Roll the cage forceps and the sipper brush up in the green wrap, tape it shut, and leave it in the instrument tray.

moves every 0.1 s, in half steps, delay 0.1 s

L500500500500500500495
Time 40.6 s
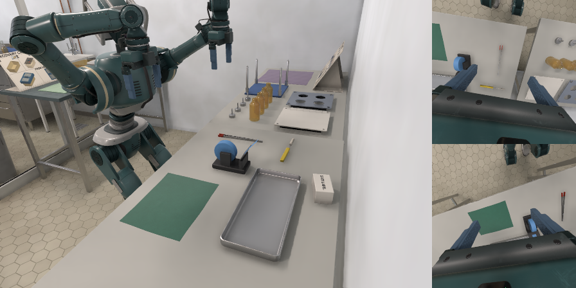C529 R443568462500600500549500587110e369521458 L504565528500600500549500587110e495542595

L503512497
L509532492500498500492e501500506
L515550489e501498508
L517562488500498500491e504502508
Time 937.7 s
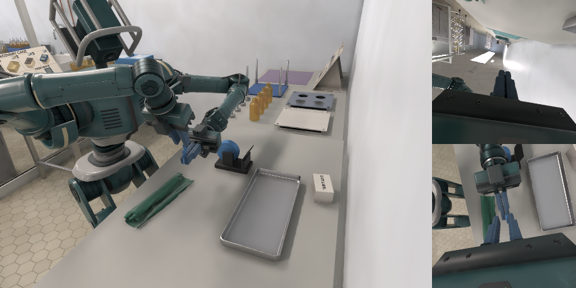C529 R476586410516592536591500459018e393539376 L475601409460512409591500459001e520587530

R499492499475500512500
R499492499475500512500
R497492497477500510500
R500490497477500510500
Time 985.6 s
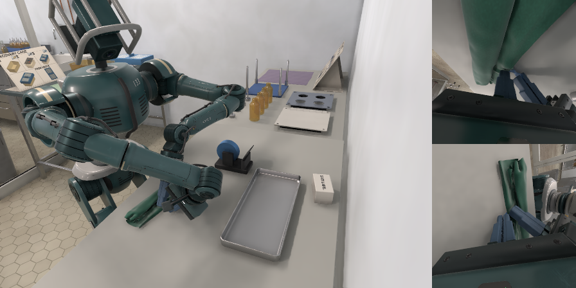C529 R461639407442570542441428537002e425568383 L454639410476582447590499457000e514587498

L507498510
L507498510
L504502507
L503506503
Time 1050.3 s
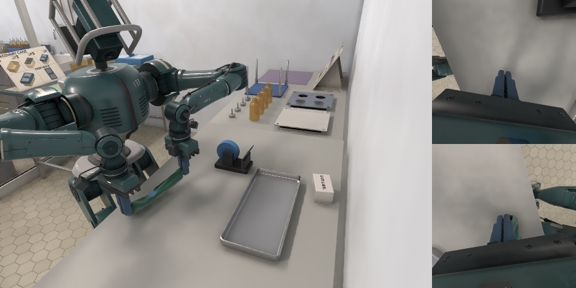C529 R433631396500600501418500558002e368557364 L469634445500600500576500436003e516569502

R500490500 L500496500
R500492500 L500498500
hold
hold
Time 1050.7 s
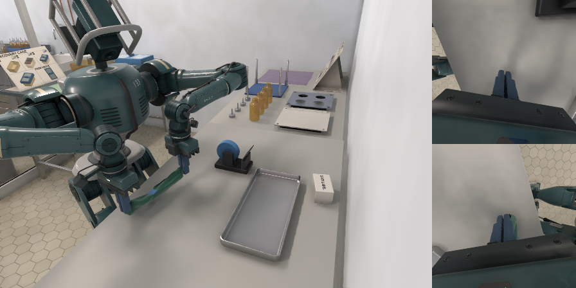C529 R433629396500600501418500558002e368556364 L469633445500600500576500436003e516569502

hold
hold
hold
R503498500 L500498500
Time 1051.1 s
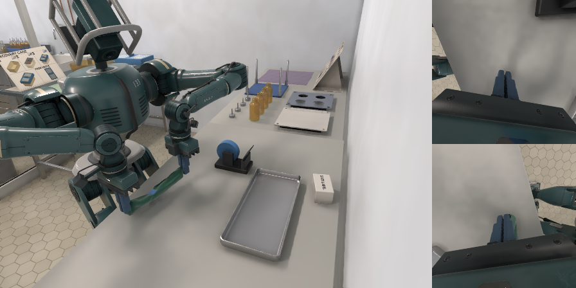C529 R433629396500600501418500558002e368556364 L469633445500600500576500436003e516569502

R503496500 L503496500
R504492499 L504492499
R504490499 L504492499
R503492500 L503492500
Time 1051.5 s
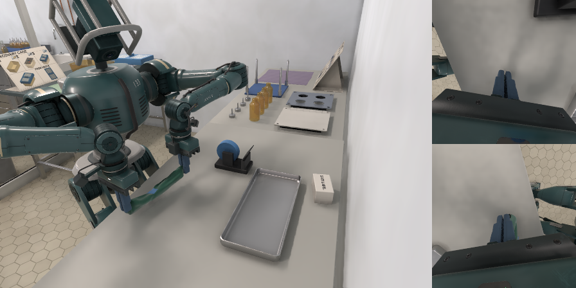C529 R434628395500600501418500558002e368556364 L470632444500600500576500436003e516569502

R503492500 L503494500
R503492500 L503494500
R504492499 L503494500
R506492497 L506494500500498500500
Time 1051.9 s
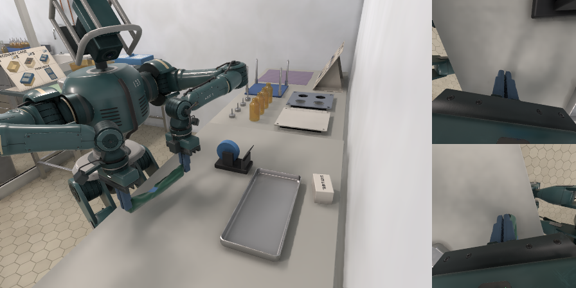C529 R435627395500600501418500558002e368555364 L470631444500600500576500436003e516568503

R509492498500498500500 L509494498
R511492498 L510494499
R511492498 L510494499
R511494498 L510494499
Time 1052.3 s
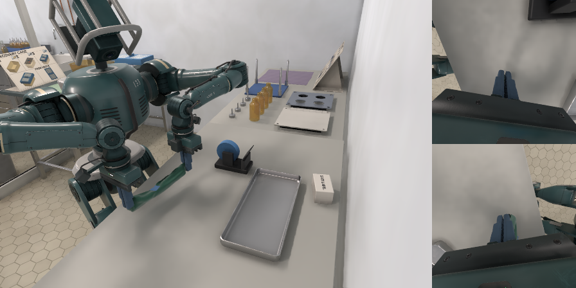C529 R437625395500600501418500557002e370554364 L472629444500600500577500436003e517568504

R511494498499500499500 L509494498
R510494496 L509494498500498500500
R512492495499498499500 L511494498
R517492495 L516496497
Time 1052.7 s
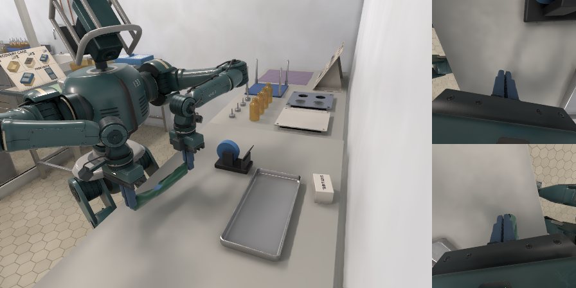C529 R440623394501600500417501556002e371553365 L475628444500600500578500437003e517567505

R523494493499498499500e517490504 L520496495500498500500e501492507
R526496493499498499500e518490505 L523498495499498499500
R526496493499498496500 L523498495499498499500
R526496493499498496500 L523496495499498499500
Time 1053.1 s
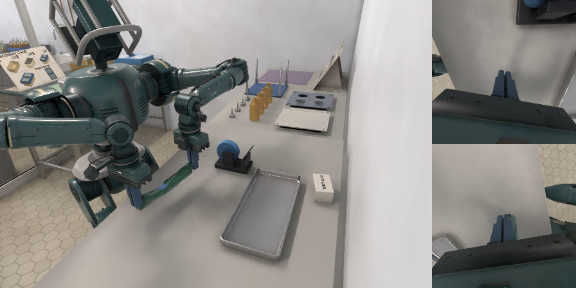C529 R444623393502600499417502555002e375552365 L479628443501600499578499438003e517567507

R527496491497498497500 L523494495
R526498493499498499500 L523496495499498499500
R527498494499498499500 L524498497
R529498493497498497500 L524498497499498499500
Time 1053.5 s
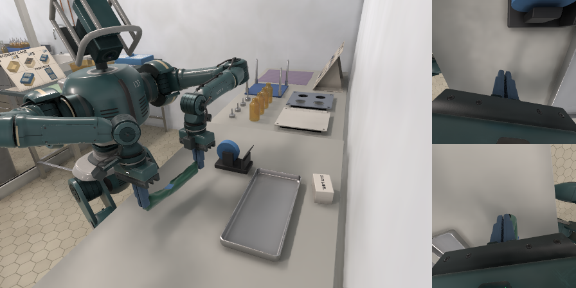C529 R451622391504600498416504554002e379552366 L484627442501600498579498439003e518567509

R529498493497498497500 L526500496499496499500
R530498492499498496500 L526500493
R531498493 L524500494
R530498492499498499500 L526498496500498497500
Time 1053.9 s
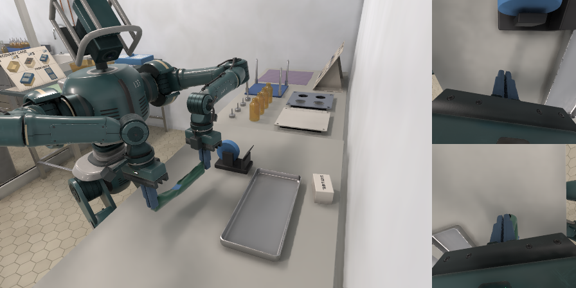C529 R456622390506600497415507553002e384552367 L489627441502600498580497440003e518567510

R531496493497496497500 L526498496
R530498492 L527498494499496499500
R530498492499498496500 L527498494
R529498493 L527498494499498499500
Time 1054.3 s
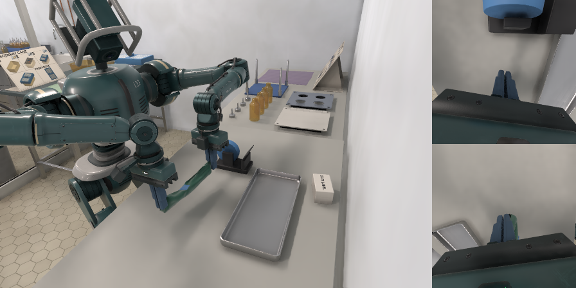C529 R463621388508600496414509551002e388552367 L495626440503600498581496442003e518567511

R529498493497498497500 L526500496499498499500e500494503
R530498494 L526500496499498499500
R529498493499498499500 L527498494499498499500
R526500496500498497500 L524500494
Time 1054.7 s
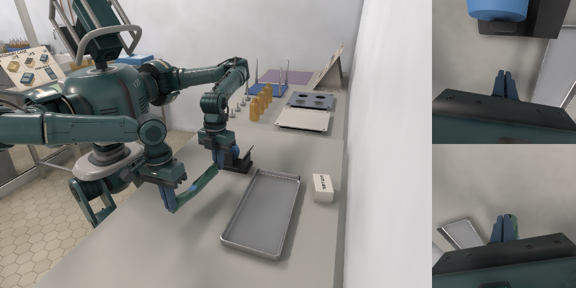C529 R468621387509599495414510550002e393552369 L500626439504600497582495443003e518567512

R522500494499498496500 L520500495500498500500
R522500494 L517500495
R522498494499498499500 L517498495499498499500
R522500494499498499500 L519500497
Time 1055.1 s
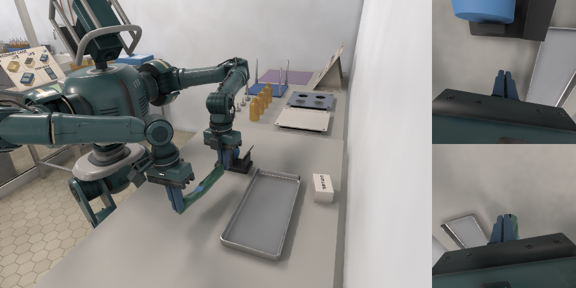C529 R473621386511599495414512549002e396553369 L504626438504600497583494444003e519567512

R522500494 L519498497
R522500494499498499500 L519500497500498500500
R520498495 L519500497
R517498498497498497500 L514500498
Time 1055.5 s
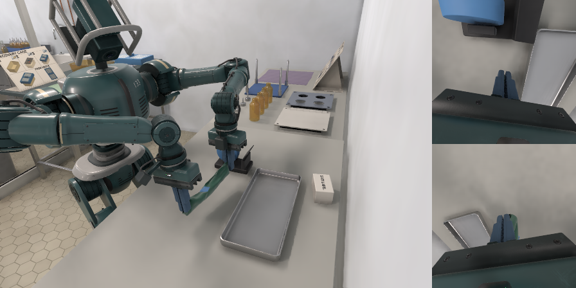C529 R477621384512599494413513548002e399553370 L508626437505600497583494445003e519568512

R514500498 L511498498
R511500498 L510498499500498500500
R511500498 L507500499
R507498499501498499500 L504500499
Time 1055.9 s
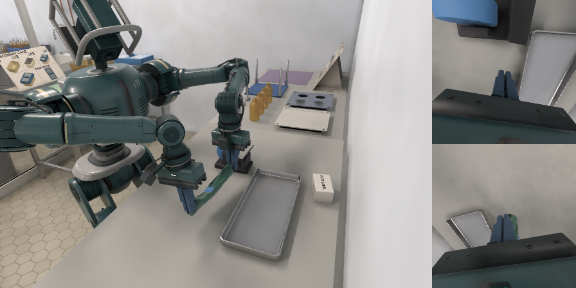C529 R480621384513599493413514547002e401554371 L510626437505600497584494446003e519568512

hold
L500500500
hold
hold
hold
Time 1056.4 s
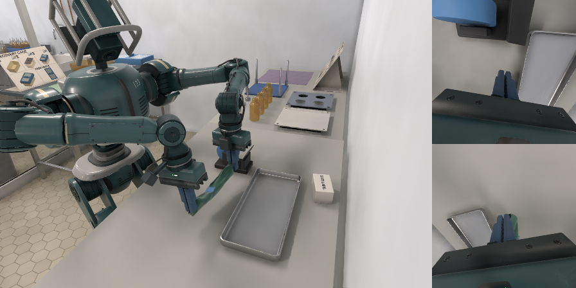C529 R480621384513599494413515546002e401554371 L510626437505600497584494446003e519568512

R509500498499500499500 L508498500
R520498495 L517498498499498499500
R526498496499498499500 L523496498
R526498496497498497500 L521498497499498499500
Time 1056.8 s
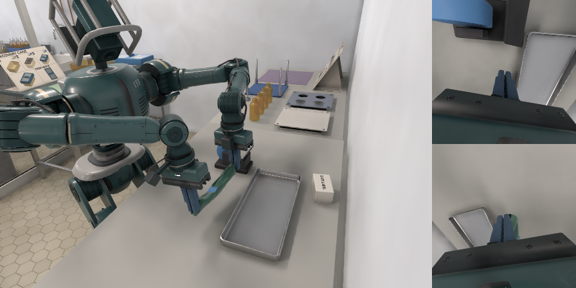C529 R484620383514599493412515546002e403554372 L513626436505600496584493446003e519568513

R524498494 L521496497
R524498494499498496500 L521498497501498499500
R529498493 L524498497501498499500
R533498495499498496500 L526500496499496499500
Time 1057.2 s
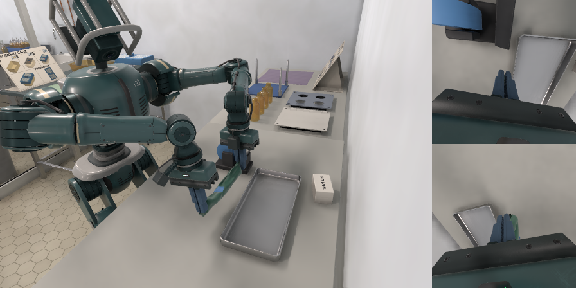C529 R489620382516598493412518544002e407555374 L517625436506600497585493448003e519568512

R534498496497498497500 L529500496
R534498496497498497500 L530502497499498499500
R534498493499498496500 L529500496
R533500495499496496500 L527500494499498499500e499494496
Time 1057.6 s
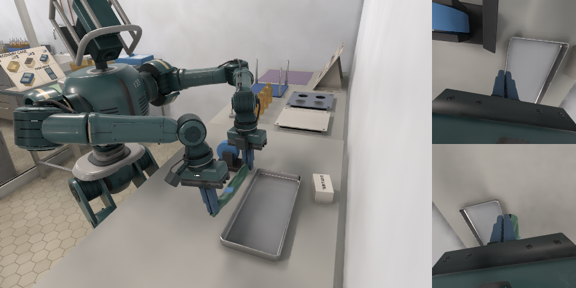C529 R496620381519598492412520543002e412557376 L523625435507600496586492449003e519569512

R531500493499498496500 L527498494
R531500493497498497500 L527498497500498497500
R533500492497498497500 L527500497500496497500
R531500493499498496500 L527500497
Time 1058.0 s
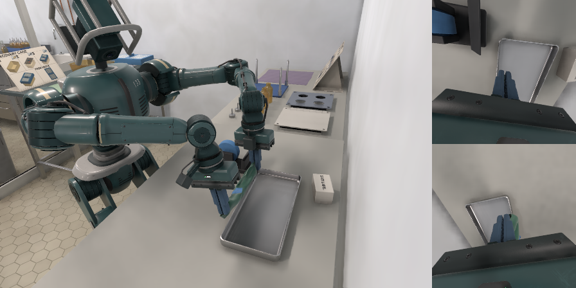C529 R503620379521597491412523541002e417558379 L529625434508600496587491451003e518568511

R531500493497498494500 L529500496499498499500
R530500494 L529500496499498499500
R526502496497498497500 L524502494499498499500
R522504494 L520504495
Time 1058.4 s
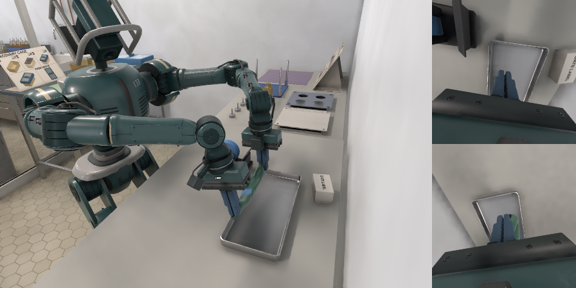C529 R509620378523597490412525540002e421560382 L535625433509599495587490452003e518569510

R522506494500498497500 L517504495
R520506495500498497500 L516504497499498499500
R520504495 L516504497
R519504497497498497500 L516504497
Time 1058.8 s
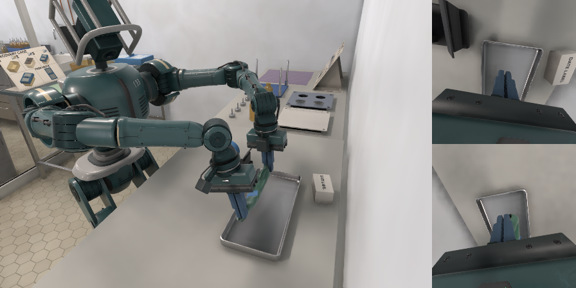C529 R514621377525596490412527539002e425563384 L539626432510599495588489453003e518570508

R520504495 L517502495500498500500
R520506495 L517504495
R516510497 L513508496
R510516499 L509514498
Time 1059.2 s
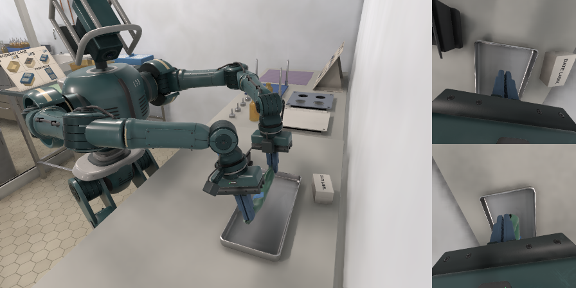C529 R517623376526596489412528538002e428565387 L542628431510599495588489454003e518571507

R506520497 L506516497
R504520499 L506518500
R506518497 L506518500
R506518497501500501500 L506518500
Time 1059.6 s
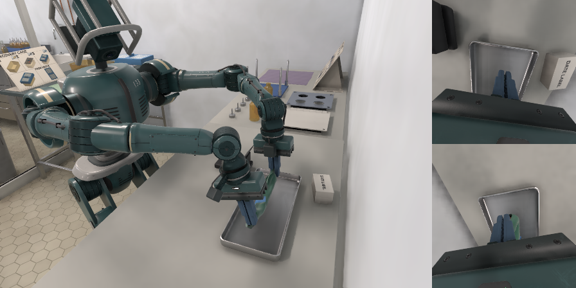C529 R518627376526596489412528538002e429567388 L543631431510599495588489454003e518572506

R503518497 L504516499
R501516499 L501514499
R500516500 L501512499
R499518501 L501512499
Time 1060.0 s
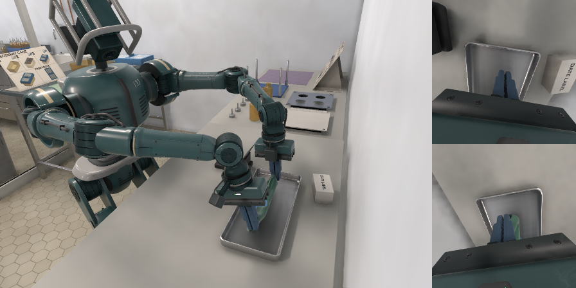C529 R519631376525596490412527538002e430570389 L543634431510599495588489454003e518574506

R500518500501500501500 L500512500
R500516500 L500510500501500501500
R501516501500498503500 L500510500
R501516501 L500512500
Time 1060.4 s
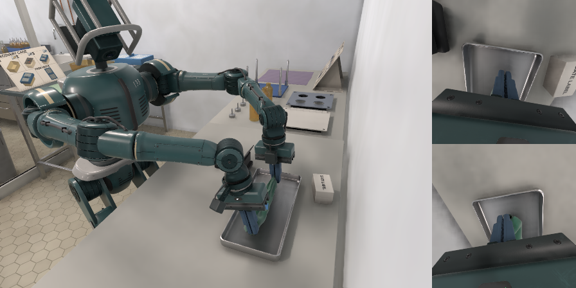C529 R519634376524597490411526537002e431572390 L543637431509599495588490454003e517575505

R500514500501500501500 L500510500
R499508499 L500506500
R499506499 L500504500e500496500
R500508500 L500504500e499494501
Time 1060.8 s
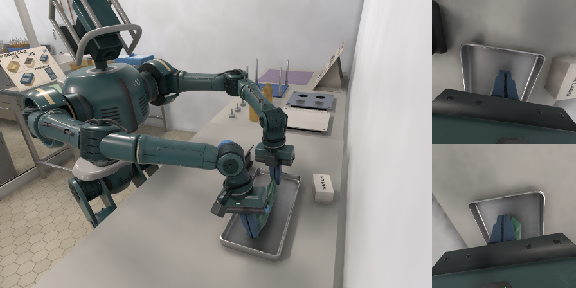C529 R519636376524597491411525538002e432573390 L543638431509599495588490454003e517576505

R500508500e501502501 L500506500
R499510501
R500502500500500500500 L499500499
R499510501 L499506501
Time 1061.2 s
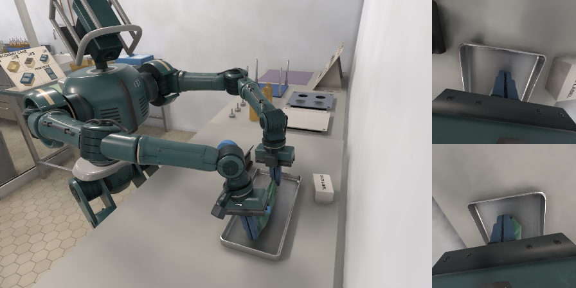C529 R518638376524597491411525538002e432574391 L543639431509599495588490454003e517575505

hold
hold
hold
R500500500499500501515 L500500500500500500514
R501500499499500501507 L500500500500500500506
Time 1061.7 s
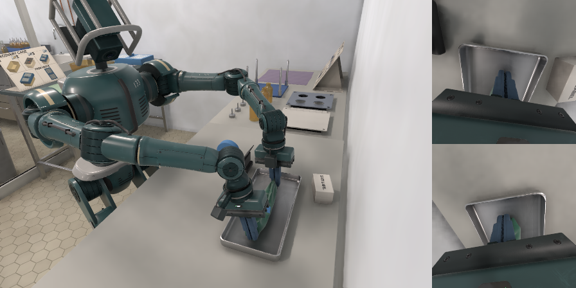C529 R519638376523597491411525538002e432574391 L543639431509599495588490454003e517575505

hold
hold
R500500500501500499497
hold
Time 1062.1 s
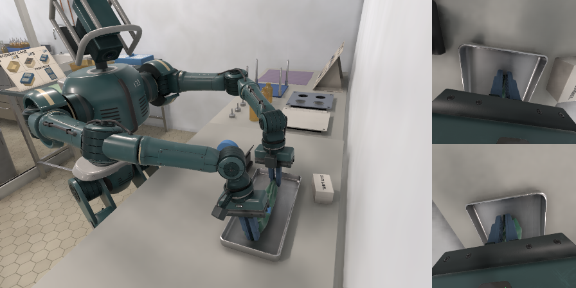C529 R519638376523597490411525538004e432574391 L543639431509599495588490454008e517575505

R500500500500500500507
hold
hold
R500500500500500500497
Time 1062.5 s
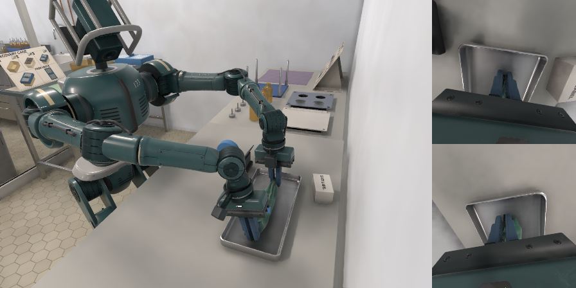C529 R519638376523597491411525538008e432574391 L543639431509599495588490454008e517575505

hold
hold
R500500500500500500507
hold
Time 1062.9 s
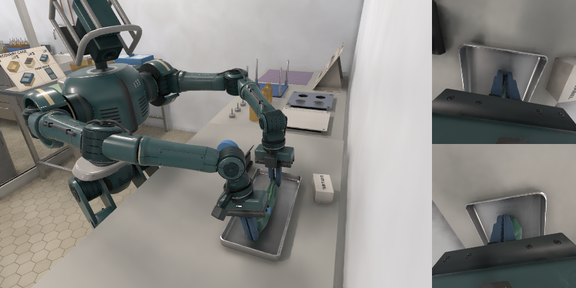C529 R519638376523597491411525538003e432574391 L543639431509599495588490454008e517575505

hold
R500500500500500500497
hold
hold
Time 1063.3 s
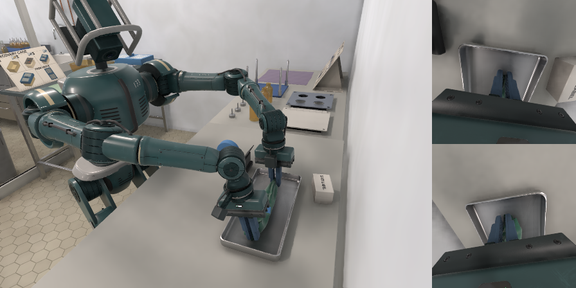C529 R519638376523597491411525538002e432574391 L543639431509599495588490454008e517575505

R500500500500500500507
hold
hold
R500500500500500500497
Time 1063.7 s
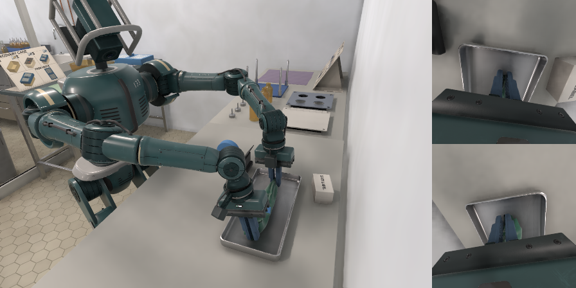C529 R519638376523597491411525538008e432574391 L543639431509599495588490454008e517575505

hold
hold
R500500500500500500507
hold
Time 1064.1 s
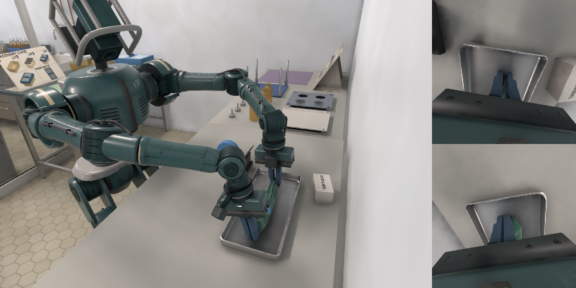C529 R519638376523597491411525538002e432574391 L543639431509599495588490454008e517575505

hold
R500500500500500500497
hold
hold
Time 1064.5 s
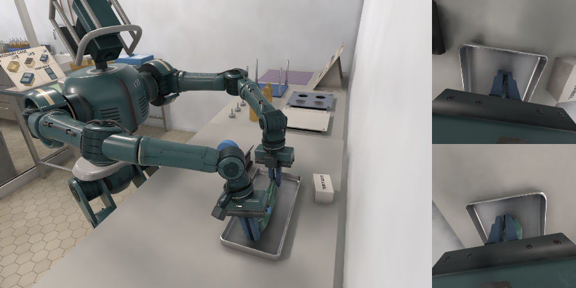C529 R519638376523597491411525538002e432574391 L543639431509599495588490454008e517575505

R500500500500500500507
hold
hold
R500500500500500500497
